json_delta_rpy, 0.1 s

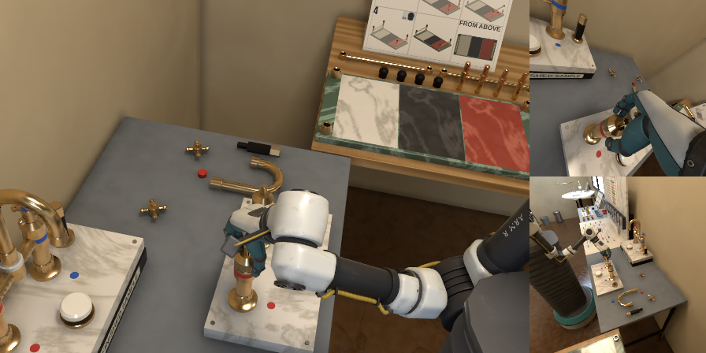R 409 -332 157, 0 0 -100, 42 -91 0, 48, tips 15 15 124, 24 78 125, 6 78 126, -10 40 66, -21 39 59. Base. Camera 513 281 938, -14 -71 -69, -99 12 8

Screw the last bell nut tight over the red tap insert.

{"arm": {"position": {"x": 0.1, "y": 0.1, "z": -0.5}, "rotation": {"roll": 0.0, "pitch": -0.4, "yaw": 11.4}}}
